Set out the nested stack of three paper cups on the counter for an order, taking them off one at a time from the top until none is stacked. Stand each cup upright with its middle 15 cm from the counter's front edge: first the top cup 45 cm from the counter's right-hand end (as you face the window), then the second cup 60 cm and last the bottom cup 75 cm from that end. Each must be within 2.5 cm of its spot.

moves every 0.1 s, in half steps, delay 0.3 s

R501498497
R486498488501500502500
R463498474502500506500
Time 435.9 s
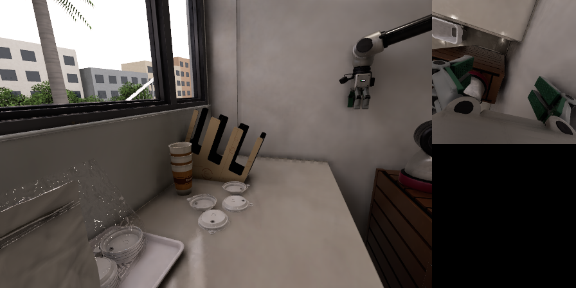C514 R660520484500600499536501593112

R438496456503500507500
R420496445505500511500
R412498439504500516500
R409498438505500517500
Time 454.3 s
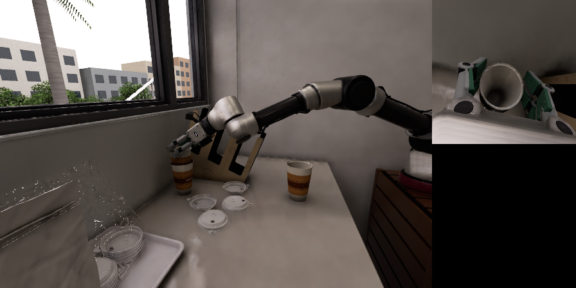C514 R463549437423556530537501593075

hold
R503492501
R503466501
R504436500
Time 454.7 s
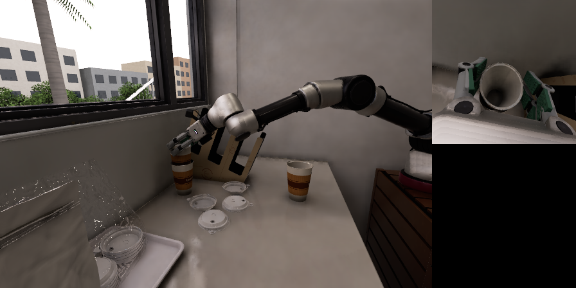C514 R463548437423556530537501593075

R509408496
R518402492
R545422477500502500500
R573454461500504500500
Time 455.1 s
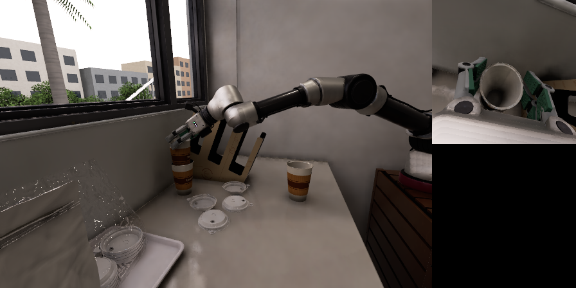C514 R464539437423556530537501593075

R591478449500506500500
R597492442500508500500
R597504442500510500500
R598510444499512498500
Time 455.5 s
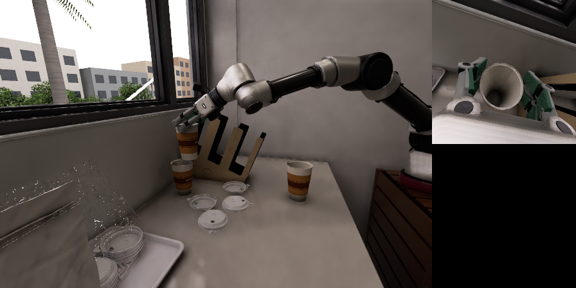C514 R474526431423556531538501592075

R599514446499512498500
R598516444499512498500
R595520443499514498500
R594522445499514498500
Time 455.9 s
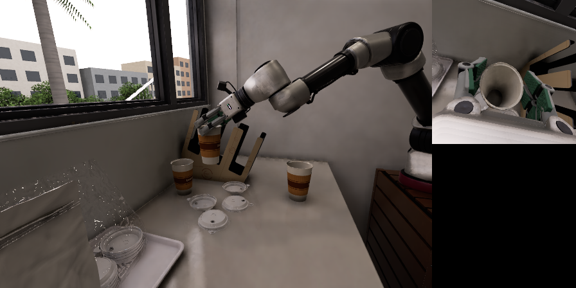C514 R495527419426555537545501589075

R594526445499514498500
R595528447499514498500
R594532445499514498500
R592532446500514500500
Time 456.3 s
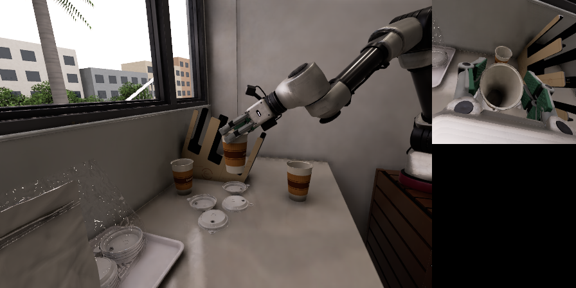C514 R515532407429555544553501585075

R592538446500514500500
R590542447499512498500
R585552449501510497500
R578562454501508497500
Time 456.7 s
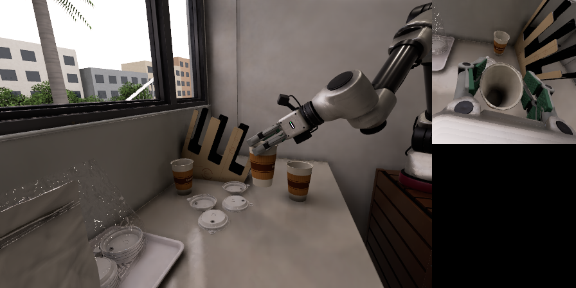C514 R535539395433555550561502579075

R561570466499506498500
R542570476
R521560489
R509546496
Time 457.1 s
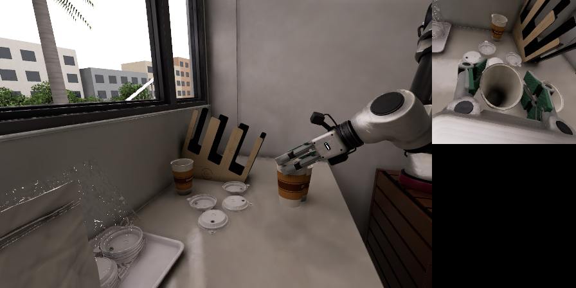C514 R552551385437555554565501576075

R504524500
R503508501
hold
hold
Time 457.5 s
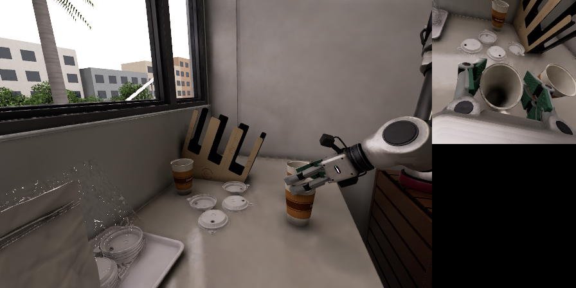C514 R556563382437556555566501575075

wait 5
R501498502500500500536
hold
R503498501
hold
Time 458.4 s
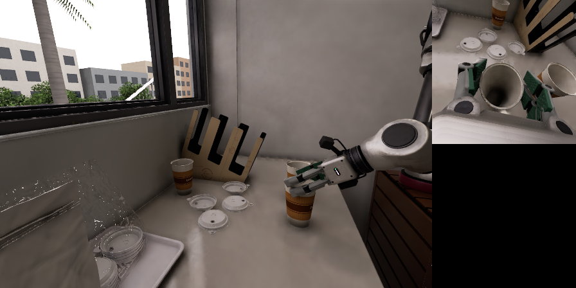C514 R556563382438556554566501575075

hold
hold
hold
hold
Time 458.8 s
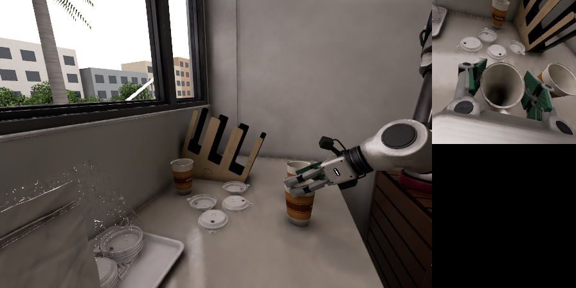C514 R555563382438556555566501575075

hold
hold
R503484501
R503458501
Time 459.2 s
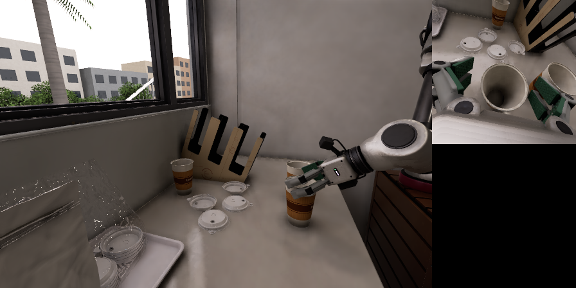C514 R555563382438556555566501575111

R496432506
R479418517500498500500
R457424531499496498500
R436450544499492498500
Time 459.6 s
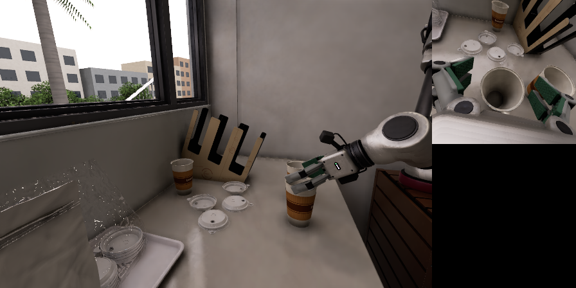C514 R555558383438556554566501575111

R421474555497490499500
R416488557497486499500
R414496558497484499500
R414500558497484499500
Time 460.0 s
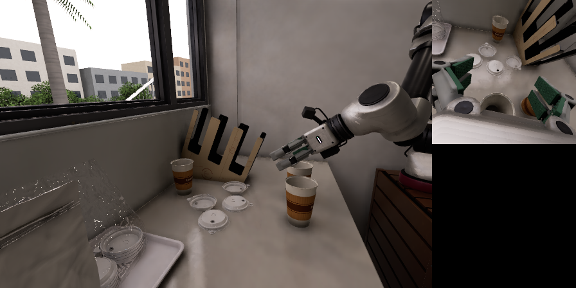C514 R544545390436557551563500578111

R414498560497484497500
R414498560498484496500
R414500560497484499500
R414502558497484499500
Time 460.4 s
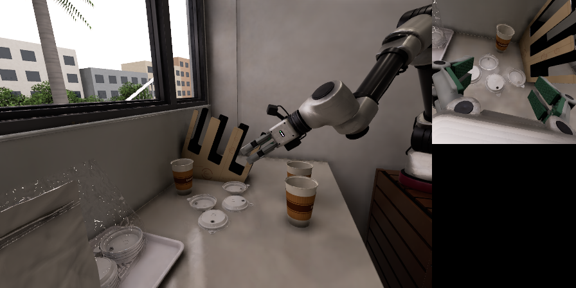C514 R525545402433560543555500584111

R414502558497484497500
R411504557497486499500
R411506557497488499500
R410510555499490498500
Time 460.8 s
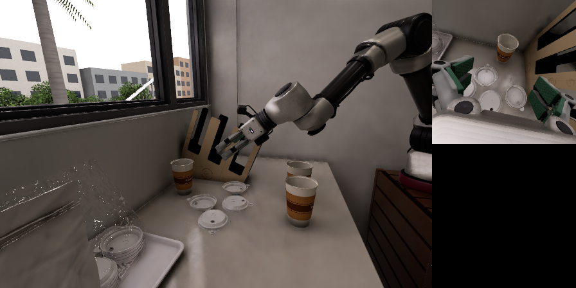C514 R506545415430563535545500589111

R412510550500494500500
R416514544
R425514538
R441516529
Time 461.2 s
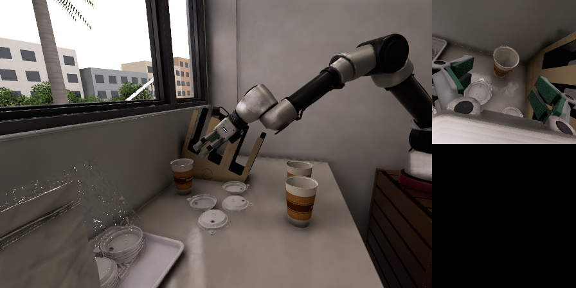C514 R487548427429565528538501593111

R460512519
R480504509
hold
hold
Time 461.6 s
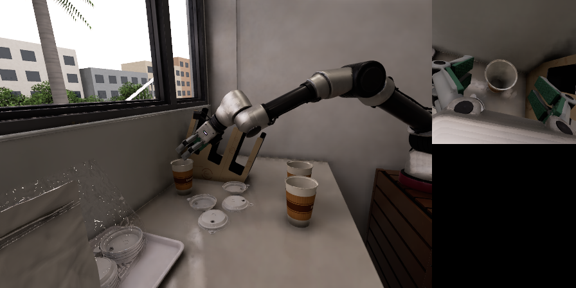C514 R472551434429565528537501593111

hold
hold
hold
R504496498
